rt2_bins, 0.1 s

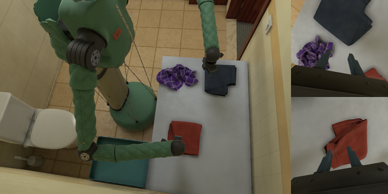R 601 -402 128, -5 29 -96, -19 94 29, 42. L 656 116 186, 0 -2 -100, 62 -78 1, 50. Base. Camera 645 -664 1547, -23 33 -92, 94 33 -11

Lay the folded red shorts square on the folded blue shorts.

0 126 136 128 125 126 128 153 129 113 127 127 128 123 129 128 128 128
